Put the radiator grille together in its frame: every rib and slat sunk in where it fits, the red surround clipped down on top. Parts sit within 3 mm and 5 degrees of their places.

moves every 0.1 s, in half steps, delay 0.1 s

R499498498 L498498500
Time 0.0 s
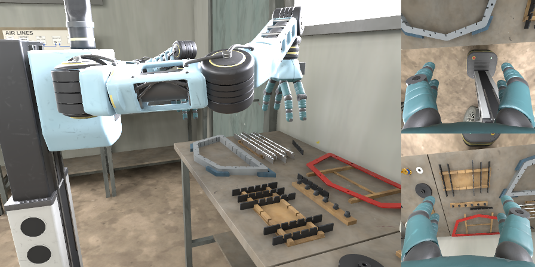C516 R555539436500600500476500597112t519434631i519566631m481566631r481434631e512512379 L487554510500600500524500403112t519566631i519434631m481434631r481566631e438521565

R498494500 L498494500
R496480499e501482504 L499480498e502482499
R496464499e500464502 L499464498e502466499
R497456497e500454500 L497456497e502456499
R497464497e500462502 L497462497e500462500
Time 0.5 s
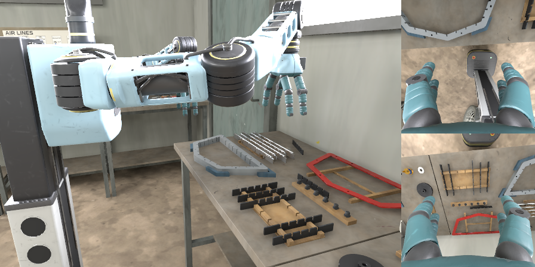C516 R555534436500600500476500597112t519434631i519566631m481566631r481434631e512509379 L487550510500600500524500403112t519566631i519434631m481434631r481566631e438518565

R499478498
hold
hold
L498498500
hold
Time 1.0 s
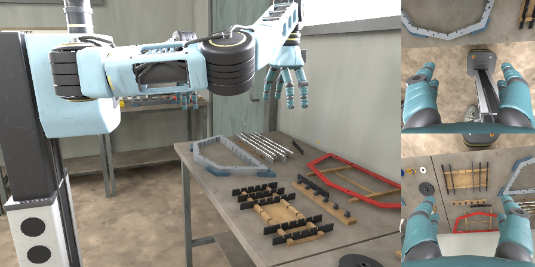C516 R555531436500600500476500597112t519434631i519566631m481566631r481434631e512504379 L487547510500600500524500403112t519566631i519434631m481434631r481566631e438513565

hold
R489502485500480500500t500511500i500490500m500490500r500510500e496494481 L499504506t500489500i500511500m500511500r500489500
R484510472500458500500t500512500i500488500m500488500r500512500e492484457 L501510513t500488500i500512500m500512500r500488500
R476518453500432500500t500511500i500489500m500489500r500511500e485474433 L501518521t500489500i500511500m500511500r500489500
R471522440500416500500t500510499i500490499m500490499r500510499e479468423 L500522527t500489500i500511500m500511500r500489500
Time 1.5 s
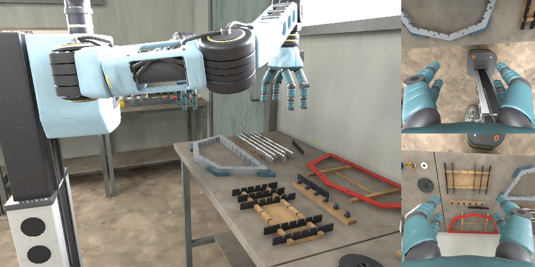C516 R554532433500600500460500592095t519445631i519556632m481556632r481444632e512503376 L487548511500600500524500403096t519555631i519444631m481444631r481556631e437513565

R467524432500406500500t500511500i500489500m500489500r500510500e476486420 L500528535t500489500i500511500m500511500r500489500
R465524430500402502500t500511500i500489500m500489500r500511500e475502426 L502532542t500489500i500511500m500511500r500489500
R467526432500400502500t500512500i500489500m500489500r500511500 L503536546t500489500i500511500m500511500r500489500
R467526432500400502500t500511500i500489500m500489500r500511500 L503538546t500489500i500511500m500511500r500489500
R467526432500400500500t500512500i500489500m500489500r500511500 L503538546t500489500i500511500m500511500r500489500
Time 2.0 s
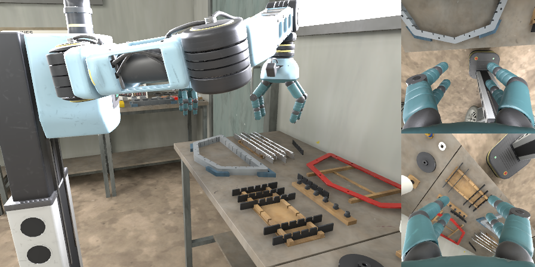C516 R547538418501600500408501539063t519462631i519541631m481541631r481459631e506500358 L488555520500600500524500403064t519539631i519459632m481459632r481541632e430514567

R467526432500400500500t500512500i500488500m500488500r500511500 L503538546t500488500i500511500m500511500r500489500
R467526432498400501500t500512500i500488500m500488500r500512500 L503536548t500488500i500512500m500512500r500488500
R466526434498400501500t500513500i500488500m500488500r500512500 L503536546t500487499i500512499m500512499r500488499
R466526434498400501500t500511500i500487500m500487500r500513500 L503536546t500489499i500513499m500513499r500487499
R466526434500400500500t500506500i500489500m500489500r500512500 L502536544t500494500i500512500m500512500r500488500
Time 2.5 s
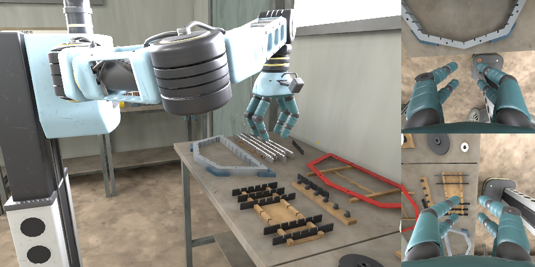C516 R540544403501600500408501461027t519481631i519524632m481524632r481475632e498505343 L489564531500600499524500403028t519520631i519476631m481476631r481524631e423514568

R467526432500400500500t500503500i500494500m500494500r500506500 L503532540t500496500i500505500m500505500r500495500
R467526432500402500500t500502499i500497499m500497499r500503499 L502528533t500500501i500502500m500502500r500498500
R468524437498406501500t500501500i500498500m500498500r500502500 L501522529t500496499i500505498m500505498r500495498
R472522444498414501500i500498500m500498500r500502500 L500520525t500499500i500501500m500501500r500499500
R478518456498430501500 L499516520t500496499i500505499m500505499r500495499
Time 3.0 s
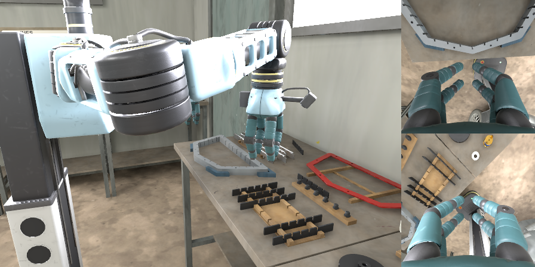C516 R533550388501600500461501408013t519486631i519516631m481516631r481484631e485507331 L490571539500600500524500403012t519514631i519485630m481485630r481515630e419515568

R483512467500450500500 L501510515t500501501i500500501m500500501r500500501
R490506481500472500500 L500506508t500501500
hold
Lt500501500
hold
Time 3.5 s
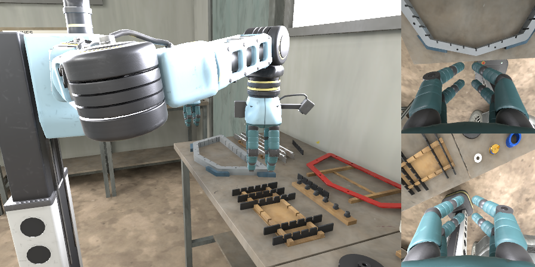C516 R530553383500600500490500401012t519486631i519514631m481514631r481485631e479507326 L491573542500600500524500403012t519514631i519486631m481486631r481514631e418515568

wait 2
R496498499 L496498499
L496496499
R496498499
R496498499
hold
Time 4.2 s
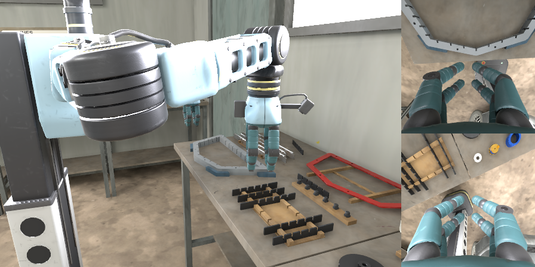C516 R530552383500600500489500401012t519486631i519514631m481514631r481485631e479507326 L490573542500600500524500403013t519514631i519486631m481486631r481515631e418515568

hold
hold
B501500504
B504501511
L498500500 B507503520
B510504528
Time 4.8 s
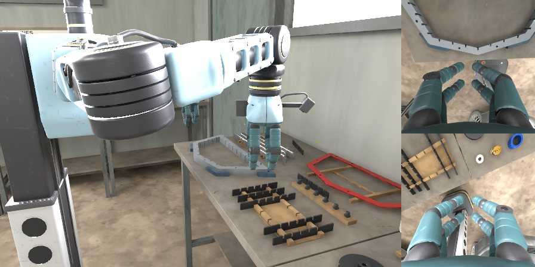C516 R531552384500600500491500400012t519486631i519514631m481514631r481485631e481507328 L489573543500600500526500403013t519514631i519486631m481486631r481515631e417515569

B512504535
B515505542
B517507549
B519508556
B521508561
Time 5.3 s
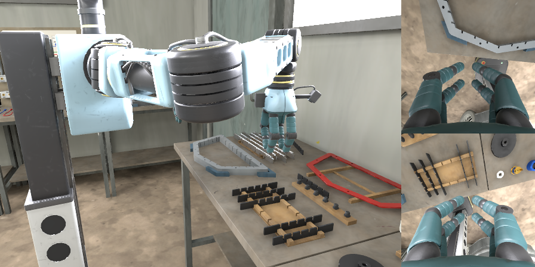C516 R545553410500600500507500400012t519486631i519514631m481514631r481485631e502507343 L478573560500600500541500409013t519514631i519486631m481486631r481515631e404515573

B522509566
B524510571
B525511575
B526511578
B527511580
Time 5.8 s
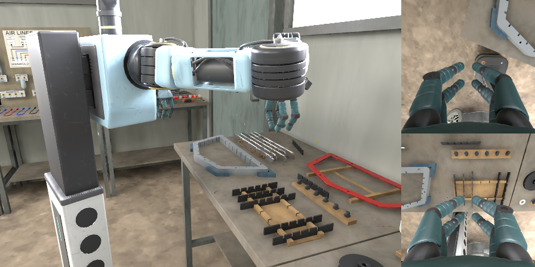C516 R559553456500600500533500406012t519486631i519514631m481514631r481485631e534507378 L454573582500600500564500423013t519514631i519486631m481486631r481515631e380515575

B528512581
B528512582
B528512582
B527511581
B526511579
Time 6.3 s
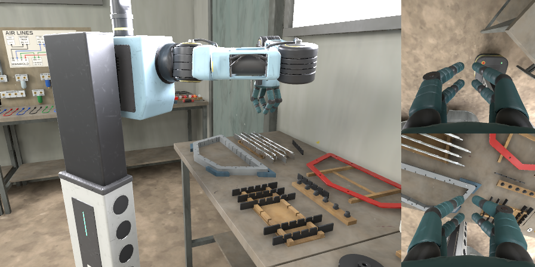C516 R560553506500600500558500419012t519486631i519514631m481514631r481485631e559507429 L424573598500600500583500444013t519514631i519486631m481486631r481515631e352514569

B526511576
B525510573
B523509569
B522509564
B520508558
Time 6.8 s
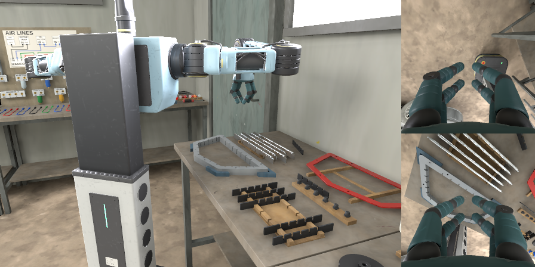C516 R544552558500600500581500441012t519486631i519514631m481514631r481485631e567507481 L387573604500600500596500472013t519514631i519486631m481486631r481515631e329514556

B518507552
B516506546
B513505539
B510504531
B508503523
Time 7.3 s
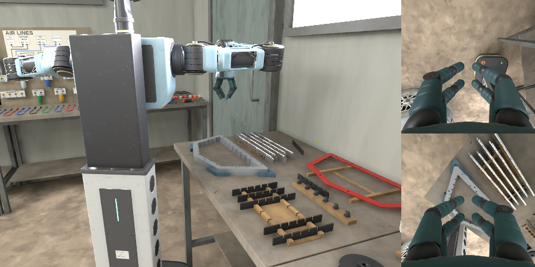C516 R528552586500600500590500456012t519486631i519514631m481514631r481485631e564507516 L365573603500600500599500490013t519514631i519486631m481486631r481515631e316514545

B506502515
B503501508
hold
hold
R525510492500496500500
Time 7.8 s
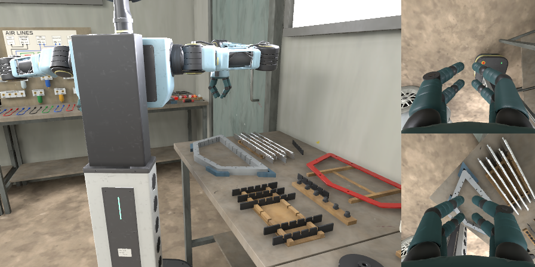C516 R524552591500600500592500460012t519486631i519514631m481514631r481485631e562507525 L360573602500600500600500494013t519514631i519486631m481486631r481515631e313514541

R549522485500494500500
R579536478500490500500
R600546471500488500500
R613552467500486500500
R617552466500486498500
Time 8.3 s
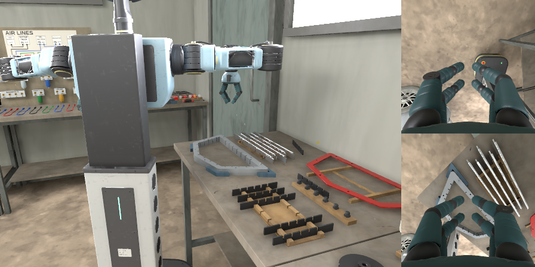C516 R536558588500600500594500465012t519486631i519514631m481514631r481485631e563507516 L360573602500600500600500493013t519514631i519486631m481486631r481515631e313515541

R617552466500484498500
R615552468500484498500
R615552468500484498500
R615552468500486498500
R615552468502486499500
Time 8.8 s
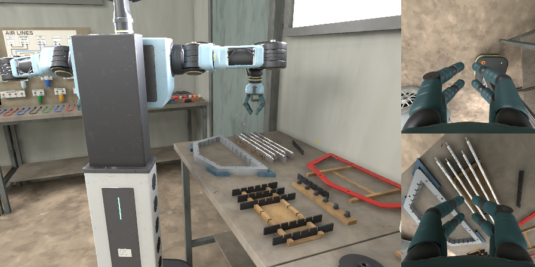C516 R566572580499600500597500478012t519486631i519514631m481514631r481485631e564506505 L360573602500600500600500494013t519514631i519486631m481486631r481515631e313515541

R615552468502486499500
R617552468500484498500
R615552468500484498500
R615552468500484498500
R613554467500486498500
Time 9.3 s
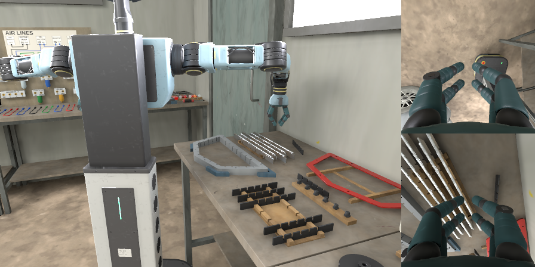C516 R593584573499600500599501490012t519486631i519514631m481514631r481485631e564506506 L360573602500600500600500493013t519514631i519486631m481486631r481515631e313515541

R604556471500488498500
R588556476501488496500
R557554485
R529548492
R509530498
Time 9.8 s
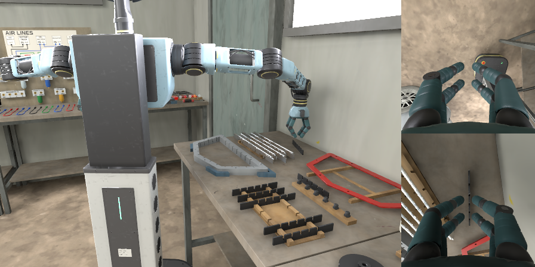C516 R613597568499600500600501498012t519486631i519514631m481514631r481485631e563513517 L360573602500600500600500493013t519514631i519486631m481486631r481515631e313515541

R500514500
hold
hold
hold
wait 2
R496498501
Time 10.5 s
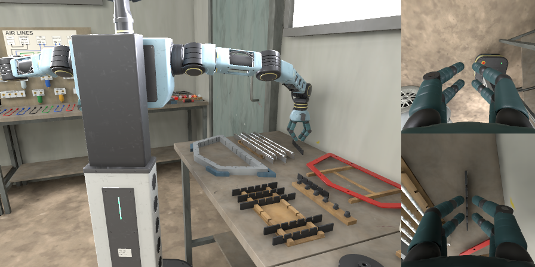C516 R614600568500600500600500498012t519486631i519514631m481514631r481485631e563515519 L360573602500600500600500494013t519514631i519486631m481486631r481515631e313515541

hold
R496498501
hold
hold
hold
R497512485500498500500
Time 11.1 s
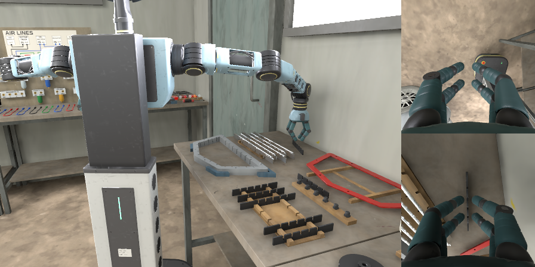C516 R613600568500600500600500498012t519486631i519514631m481514631r481485631e563515519 L360573602500600500600500493013t519514631i519486631m481486631r481515631e313515541

R496528474
R496540474
R498540483502500500500
R498526493
hold
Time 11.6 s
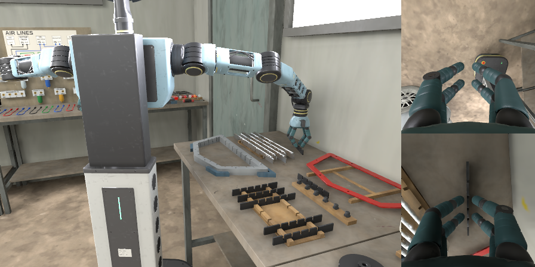C516 R613607565500600500600500499012t519486631i519514631m481514631r481485631e563516519 L360573602500600500600500494013t519514631i519486631m481486631r481515631e313515541

R498500500500500500500
R499498498
hold
Rt500506500i500494500m500494500r500506500
hold
Rt500506500i500494500m500494500r500506500
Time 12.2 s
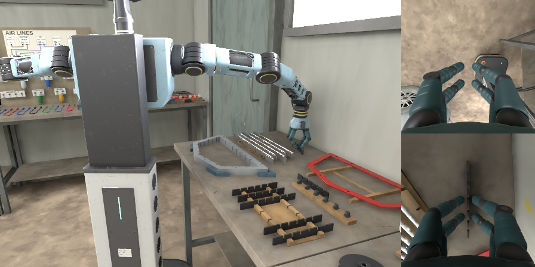C516 R613608565500600500600500499010t519487631i519513631m481513631r481486631e562517520 L360573602500600500600500493013t519514631i519486631m481486631r481515631e313515541

Rt500506500i500494500m500494500r500506500
Rt500504498i500494497m500494497r500506497
Rt500512493i500482490m500482490r500517490
Rt500519488i500471481m500472481r500528482
Rt500521488i500469479m500470480r500530480
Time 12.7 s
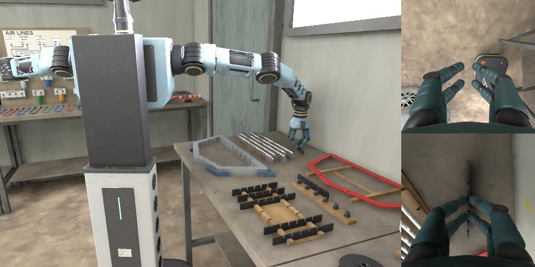C516 R613608565500600500600500499000t519492631i519509632m481508632r481492631e562517520 L360573602500600500600500493013t519514631i519486631m481486631r481515631e313515541

R499494498t500520488
R499474498
R496450499
R489432502500504500500
R475426500500508500500
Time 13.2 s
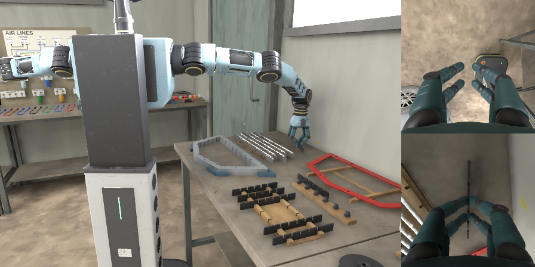C516 R613606565500600500600500499000t519494630i519507631m481507630r481493630e563515517 L360573602500600500600500493013t519514631i519486631m481486631r481515631e313515541

R443442505500520500500
R409466509500532500500
R386486512500540502500
R378494512500542502500
R376498511500544502500
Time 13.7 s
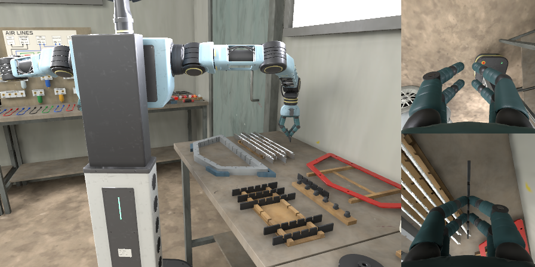C516 R599594566501600500598499482000t519494630i519507631m481507630r481493630e564507506 L360573602500600500600500494013t519514631i519486631m481486631r481515631e313515541

R374498513501544502500
R374500513501544504500
R374500511499544504500
R374500513500544502500t500519489i500469479
R374500513500544502500
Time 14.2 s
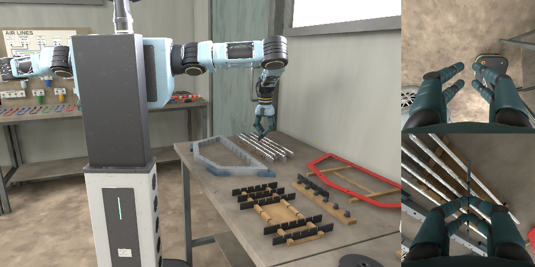C516 R571593569501600500586500450000t519494630i519508631m481507630r481493630e563503502 L360573602500600500600500494013t519514631i519486631m481486631r481515631e313515541

R376500511500544502500
R378498512500544502500
R378500512500544502500
R376500511500544502500
R375500513500544502500
